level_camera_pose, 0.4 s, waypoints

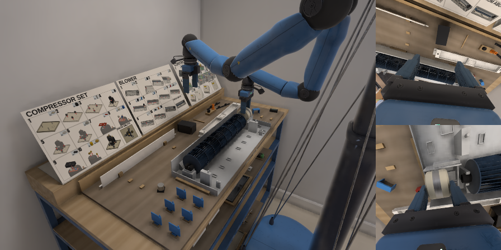R 325 556 1256, 0 100 0, -57 0 -82, 54. L 8 383 1154, 0 100 0, 46 0 89, 88. Base. Camera 666, -1 46 89, 100 2 0
R581639564500600500443500418054 L502596538500600500546500589088 B500500500

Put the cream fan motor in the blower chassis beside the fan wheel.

R581640564499600500443500418044 L502595538500600500545500589088
